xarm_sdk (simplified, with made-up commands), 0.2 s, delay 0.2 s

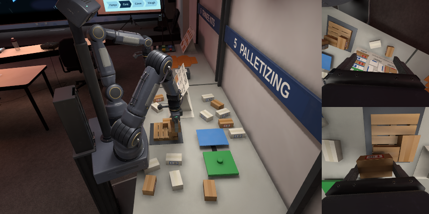R 377 -7 119, 0 -1 -100, 26 97 -1, 88. L 343 360 328, 0 0 -100, 0 100 0, 110. Base. Camera 21 -894 919, 24 79 -57, 94 -34 -7
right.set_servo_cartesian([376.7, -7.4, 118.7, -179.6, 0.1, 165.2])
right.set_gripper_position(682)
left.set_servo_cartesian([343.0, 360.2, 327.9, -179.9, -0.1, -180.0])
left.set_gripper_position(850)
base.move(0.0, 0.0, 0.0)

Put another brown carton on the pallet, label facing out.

right.set_servo_cartesian([324.1, 79.8, 109.7, -180.0, -0.3, 162.1])
right.set_gripper_position(607)
left.set_servo_cartesian([343.0, 360.4, 327.8, -179.9, 0.0, -180.0])
base.move(0.1, 0.0, 0.0)
